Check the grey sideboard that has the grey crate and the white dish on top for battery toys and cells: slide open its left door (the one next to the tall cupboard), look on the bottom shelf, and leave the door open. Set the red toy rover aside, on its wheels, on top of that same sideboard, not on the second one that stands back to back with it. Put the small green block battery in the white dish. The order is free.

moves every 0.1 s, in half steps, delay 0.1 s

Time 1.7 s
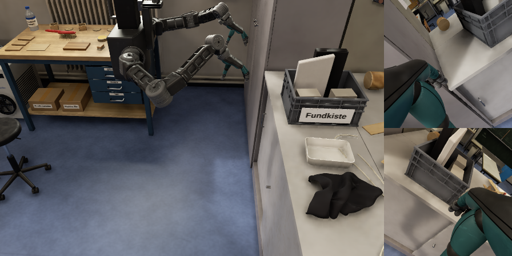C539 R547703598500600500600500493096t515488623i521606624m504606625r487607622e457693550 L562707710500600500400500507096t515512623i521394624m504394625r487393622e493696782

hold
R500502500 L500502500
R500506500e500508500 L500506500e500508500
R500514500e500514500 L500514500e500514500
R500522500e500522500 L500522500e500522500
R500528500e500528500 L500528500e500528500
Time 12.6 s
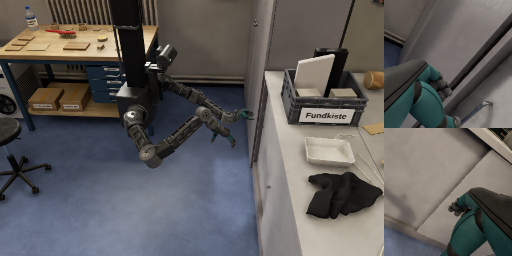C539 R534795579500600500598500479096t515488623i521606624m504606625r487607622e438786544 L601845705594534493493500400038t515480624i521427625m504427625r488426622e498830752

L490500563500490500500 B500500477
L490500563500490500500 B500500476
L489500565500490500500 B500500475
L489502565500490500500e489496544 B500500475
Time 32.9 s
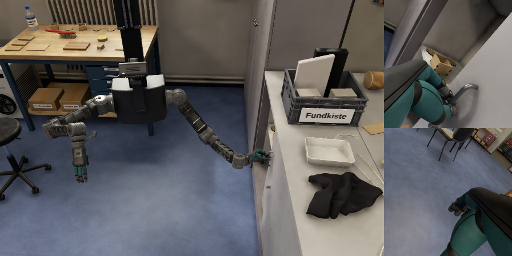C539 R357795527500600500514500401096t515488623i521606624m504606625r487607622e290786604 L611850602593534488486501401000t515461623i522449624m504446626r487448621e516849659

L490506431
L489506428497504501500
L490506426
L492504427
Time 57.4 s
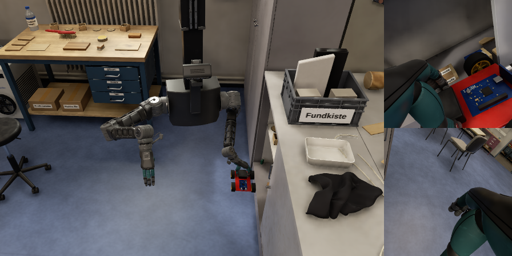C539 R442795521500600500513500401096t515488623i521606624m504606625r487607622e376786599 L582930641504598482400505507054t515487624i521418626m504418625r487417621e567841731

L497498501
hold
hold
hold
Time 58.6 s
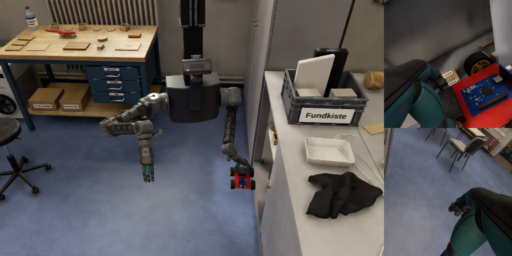C539 R442787521500600500513500401096t515488623i521606624m504606625r487607622e376779599 L581922641503598482400504507054t515487624i521418626m504418625r487417621e567834731

R502448501e502452496 L500442500e500452504
R502450501e501454498 L502446501e500454504
R501458498e501460498 L502454501e499458502
R500462500e500462500 L501458498e500460500
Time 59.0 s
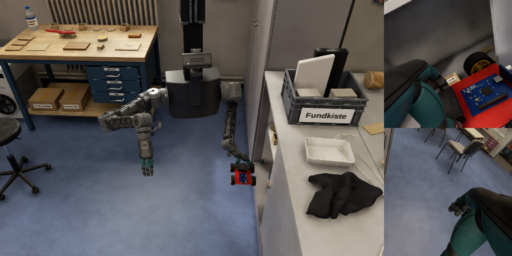C539 R442777521500600500513500401096t515488623i521606624m504606625r487607622e377770599 L581911641503598482400504507054t515487624i521418626m504418625r487417621e567824732

R500460500e500460500 L501456498e500458500
R500458500e500458500 L500454500e500456500
R501458498e500458500 L500454500e500456500
R502460501e500458500 L500456500e500458500
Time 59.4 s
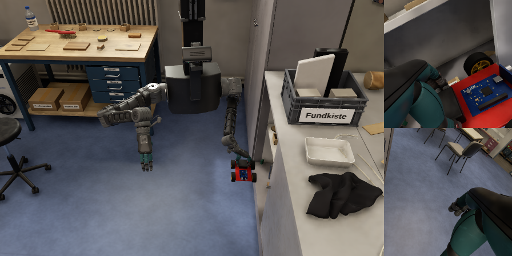C539 R442768521500600500513500401096t515488623i521606624m504606625r487607622e377761598 L581903641503598482400504507054t515487624i521418626m504418625r487417621e567816732

R500462500e499460502 L500458500e500458500
R500458500e500458500 L502456501e500456500
R500454500e500456500 L503452499e502454501
R500456500e500456500 L501452498e500456500
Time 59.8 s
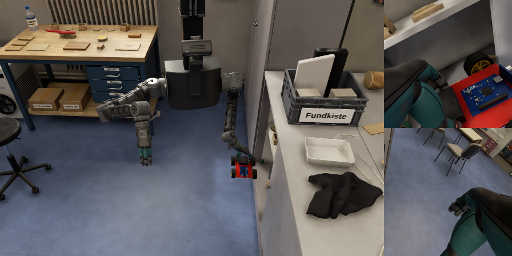C539 R442759521500600500513500401096t515488623i521606624m504606625r487607622e377753598 L581894641503598482400504507054t515487624i521418626m504418625r487417621e567807732

R501460498e500458500 L501454498e500458500
R501460498e500458500 L500456500e499458502
R502460501e500460500 L502456501e499458502
R502460501e500460500 L502456501e500458500
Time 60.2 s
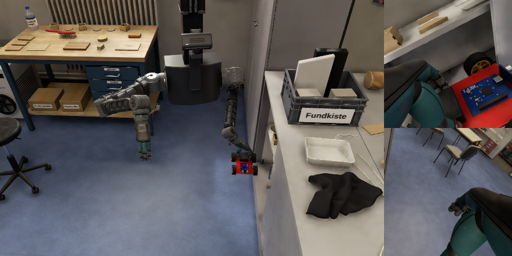C539 R442750521500600500513500401096t515488623i521606624m504606625r487607622e377743598 L581885641503598482400504507054t515487624i521418626m504418625r487417621e567798732

R500460500e500460500 L500456500e502458501
R500458500e500460500 L500456500e502458501
R500460500e500460500 L500456500e500458500
R500460500e500458500 L500456500e500458500
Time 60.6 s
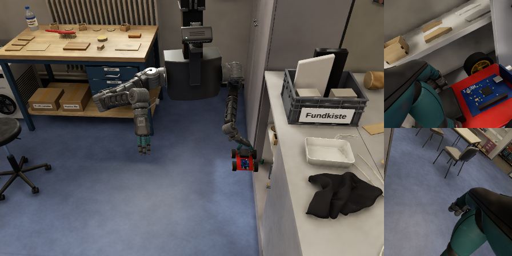C539 R442742521500600500513500401096t515488623i521606624m504606625r487607622e377735598 L581876641503598482400504507054t515487624i521418626m504418625r487417621e567789732

R500460500e500458500 L500458500e500458500
R500460500e500458500 L501458498e500458500
R501456498e500458500 L501454498e499456502
R501458498e500458500 L502452501e499456502
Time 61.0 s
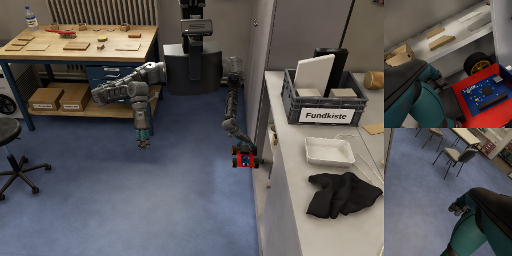C539 R442733521500600500513500401096t515488623i521606624m504606625r487607622e377726599 L581868641503598482400504507054t515487624i521418626m504418625r487417621e567781731

R502460501e500460500 L502456501e501456503
R502460501e500460500 L502456501e502456501
R500456500e500458500 L500454500e500456500
R500456500e500456500 L500452500e499456502
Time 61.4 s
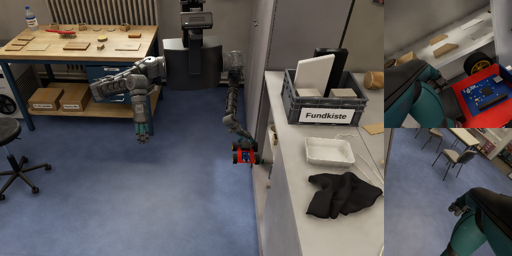C539 R442724521500600500513500401096t515488623i521606624m504606625r487607622e377718598 L581859641503598482400504507054t515487624i521418626m504418625r487417621e567772732

R500460500e499458502 L500456500e500458500
R500458500e500458500 L500454500e500458500
R500458500e500460500 L500456500e500458500
R501458498e500460500 L501454498e499458502
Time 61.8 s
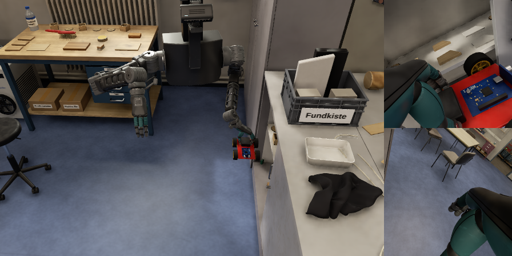C539 R442715521500600500513500401096t515488623i521606624m504606625r487607622e377709599 L581850641503598482400504507054t515487624i521418626m504418625r487417621e567763732

R501462498e500460500 L500458500e500458500
R500460500e500458500 L502456501e502456501
R500460500e500458500 L502456501t501465491m501511498r500505501e502456501
R500458500e500458500 L501452498e499456502
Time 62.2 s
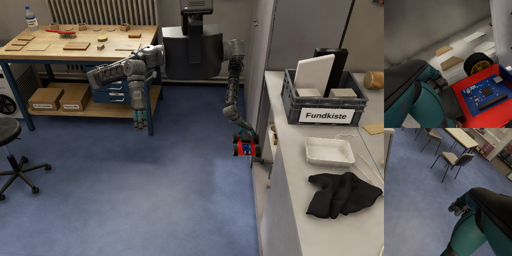C539 R442707521500600500513500401096t515488623i521606624m504606625r487607622e377700598 L581842641503598482400504507054t515487624i521418626m504418625r487417621e567754732

R500458500e500458500 L501454498e500456500
R500462500e499458502 L500460500e501458498
R500468500e498462504 L502466501e501460498
R502476501e499470502 L500472500e501468498
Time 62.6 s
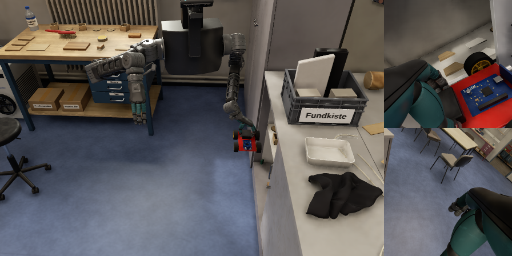C539 R442699521500600500513500401096t515488623i521606624m504606625r487607622e376691599 L581833641503598482400504507054t515487624i521418626m504418625r487417622e567745731

R502482501e500480500 L500478500e499480497
R501490498e500490500 L500486500e500490500
hold
hold
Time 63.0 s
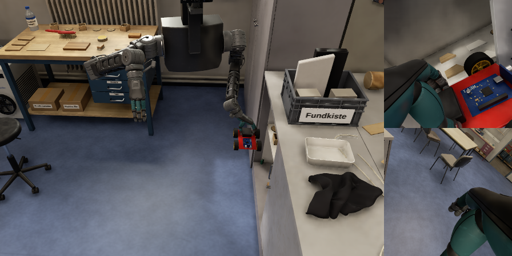C539 R442696521500600500513500401096t515488623i521606624m504606625r487607622e376687599 L581830641503598482400504507054t515487624i521418626m504418625r487417622e567741731

hold
R500494500 L500492500
R500490500e500492500 L500488500e499490502
R500484500e500484500 L502480501e500482500
R500476500e500476500 L502474501e500474500
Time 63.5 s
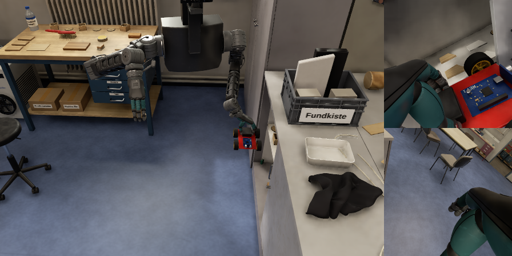C539 R442695521500600500513500401096t515488623i521606624m504606625r487607622e376686599 L581829641503598482400504507054t515487624i521418626m504418625r487417622e567740731

R500470500e500468500 L500466500e500468500
R500464500e500462500 L500460500e500462500
R500456500e500458500 L501452498e499456502
R500450500e501456498 L501446498e501454503
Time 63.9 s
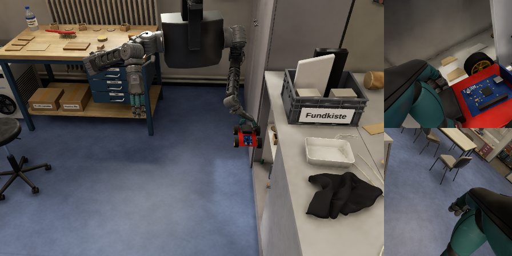C539 R442688521500600500513500401096t515488623i521606624m504606625r487607622e376680599 L581823641503598482400504507054t515487624i521418626m504418625r487417622e567734731

R503448499e504454497 L500444500e500452504
R502450501e502454496 L500448500e500454504
R500456500e501458498 L502452501e501456503
R500464500e499462502 L502458501e500458500
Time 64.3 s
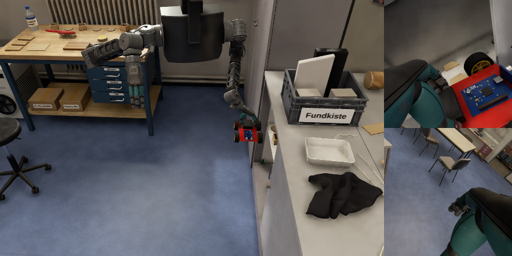C539 R442678521500600500513500401096t515488623i521606624m504606625r487607622e377670598 L581813641503598482400504507054t515487624i521418626m504418625r487417622e567724732

R500462500e499460502 L502458501e500458500
R500458500e500458500 L500456500e500458500
R500458500e500458500 L501456498e500458500
R500458500e500458500 L501454498e500456500
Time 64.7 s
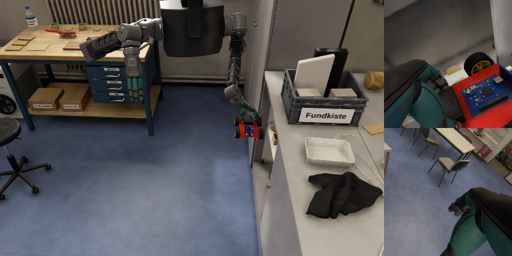C539 R442669521500600500513500401096t515488623i521606624m504606625r487607622e377661599 L581804641503598482400504507054t515487624i521418626m504418625r487417622e567716732

R500456500e500456500 L500452500e500454500
R500454500e500454500 L500448500e501452503
R501456498e500456500 L500452500e501454503
R500460500e500458500 L500456500e500458500
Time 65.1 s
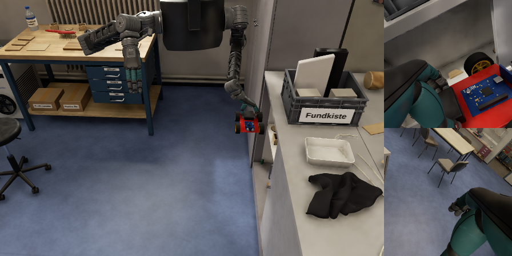C539 R442660521500600500513500401096t515488623i521606624m504606625r487607622e377652599 L581795641503598482400504507054t515487624i521418626m504418625r487417622e567706732

R500460500e500460500 L500458500e500458500
R500456500e500458500 L500452500e499456502
R503456499e501458498 L502452501e501456503
R502462501e500460500 L502458501e500460500
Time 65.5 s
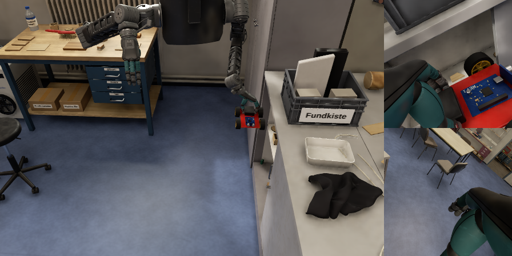C539 R442651521500600500513500401096t515488623i521606624m504606625r487607622e377643598 L581786641503598482400504507054t515487624i521418626m504418625r487417622e567698732

R500464500e499462502 L500460500e500460500
R500462500e499460502 L501458498t503465490r501506499e500460500
R500460500e500460500 L501456498e500458500
R500458500e500460500 L500454500e500456500
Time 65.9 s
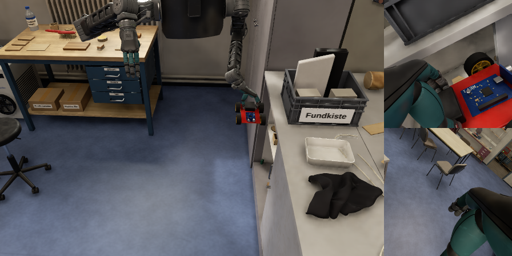C539 R442643521500600500513500401096t515488623i521606624m504606625r487607622e377635599 L581778641503598482400504507054t515487624i521418626m504418625r487417622e567689732

R500454500e501456498 L500452500e501454503
R500456500e500456500 L500454500e502456501
R500458500e500458500 L502454501e502456501
R500460500e500458500 L502454501e499456502
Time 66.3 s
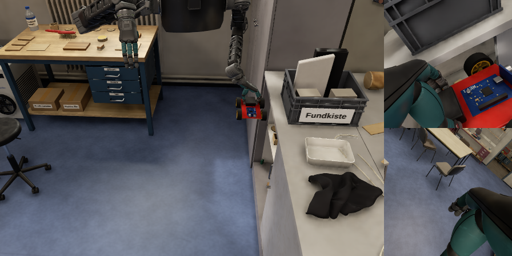C539 R442634521500600500513500401096t515488623i521606624m504606625r487607622e377626598 L581768641503598482400504507054t516487624i521418626m504418625r487418622e567680732

R501458498e500458500 L500454500e499456502
R501458498e500458500 L500456500e500458500
R500460500e500460500 L500458500e500458500
R500460500e500460500 L501458498e500458500
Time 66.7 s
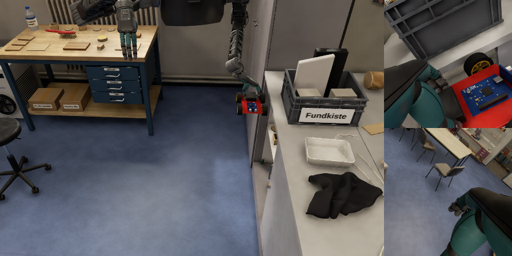C539 R442625521500600500513500401096t515488623i521606624m504606625r487607622e377617598 L581760641503598482400504507054t516487624i521418626m504418625r487418622e567671732

R500458500e500458500 L500454500e500456500
R500458500e500456500 L500452500e501456503
R500460500e500460500 L502456501e501458503
R500460500e500462500 L500458500e500460500
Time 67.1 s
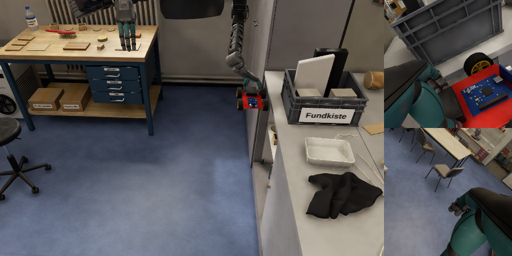C539 R442616521500600500513500401096t515488623i521606624m504606625r487607622e377608599 L581751641503598482400504507054t516487624i521418626m504418625r487418622e567663732

R502462501e500462500 L500460500e500460500
R502468501e499462502 L500464500e501462498
R500476500e496468503 L500472500e499466497
R498484499e499478502 L500478500e499478497
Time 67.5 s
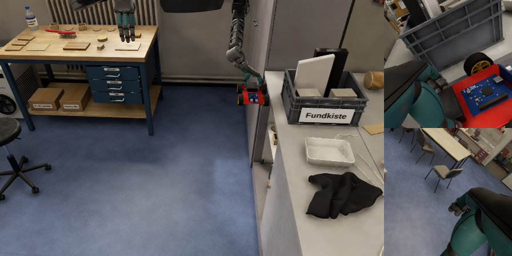C539 R442608521500600500513500401096t515488623i521606624m504606625r487607622e377600599 L581743641503598482400504507054t516487624i521418626m504418625r487418622e567655731

R500490500e500490500 Le500488500
hold
hold
Lt501465491r500505500
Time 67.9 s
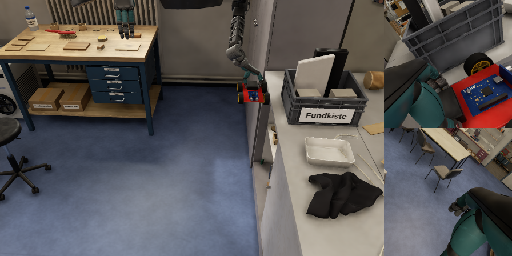C539 R442606521500600500513500401096t515488623i521606624m504606625r487607622e376597599 L581741641503598482400504507054t516487624i521418626m504418625r487418622e567652731

hold
hold
L503494504500498500500
L502494508500494500500
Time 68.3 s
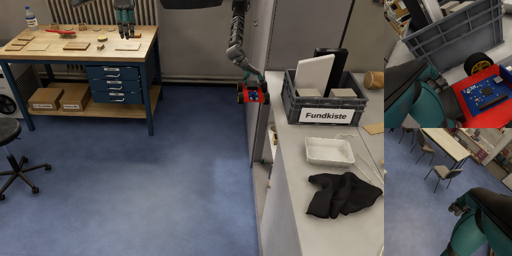C539 R442606521500600500513500401096t515488623i521606624m504606625r487607622e376597599 L581741641503598482400504507054t515487624i521418626m504418625r487417622e567652731

L503496515498488499500e496498503
L502496522498484499500e501496503
L503496527498480499500e505494503
L502496529500478500500e498494504
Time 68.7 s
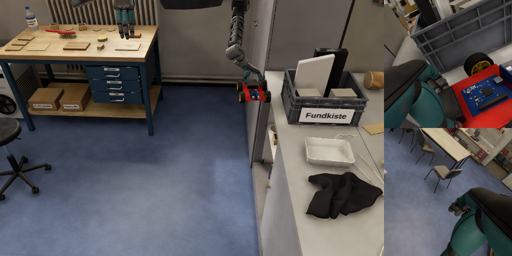C539 R442606521500600500513500401096t515488623i521606624m504606625r487607622e376598599 L581741645505598482400505498054t515487624i521418626m504418625r487417622e566651732

L503498531500476500500e503496504
L503496531498476499500e507496504
L504494530498476499500e503496504
L503496527498476499500e502498501
